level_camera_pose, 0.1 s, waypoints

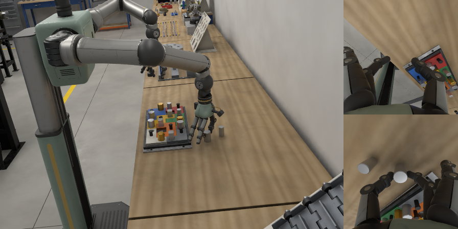R 87 727 1336, 0 100 0, -68 0 -74, 25, tips 0 -23 145, 23 89 139, 0 20 146, -23 89 140. L -134 608 1827, 0 100 0, 75 0 -66, 48, tips 0 34 145, 23 -101 131, 0 -32 146, -23 -102 129. Base. Camera 772, -4 42 90, 100 9 0
R522682584500600500432500426025t500500500i500500500m500500500r500500500 L466652707500600500575500434048t500500500i500500500m500500500r500500500 B500500500

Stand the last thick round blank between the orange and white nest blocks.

R522682584500600500432500426010t500522491i500496503m500469485r500496503 L467652707499600500575500434048i500497497 B499500500
